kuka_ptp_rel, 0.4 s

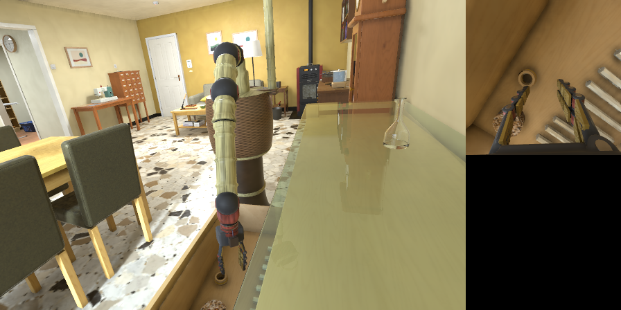R joints -13 90 25 35 -5 30 -21, 674 141 70, 1 -5 -100, -63 77 -4, 64. Torso joints 306. Camera 1330 453 784, -87 -34 -35, -33 94 -11

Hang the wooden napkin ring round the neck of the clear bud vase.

PTP_REL {A1 1.37, A2 1.07, A3 -0.42, A4 -1.36, A5 -2.25, A6 0.82, A7 15.83}
